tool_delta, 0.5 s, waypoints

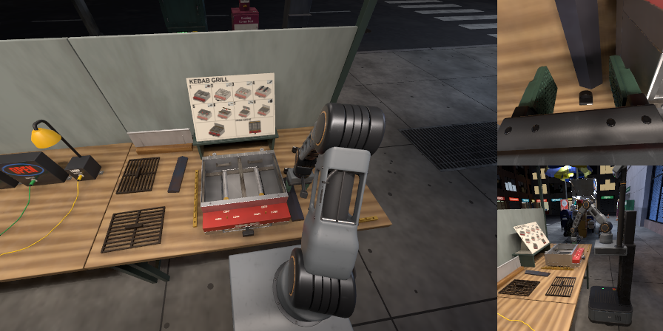R 214 693 459, 1 100 0, -99 1 -11, 65. Base. Head -8 50. Camera 802, 0 77 64, 100 0 0

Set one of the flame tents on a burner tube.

R497503598 B500500500
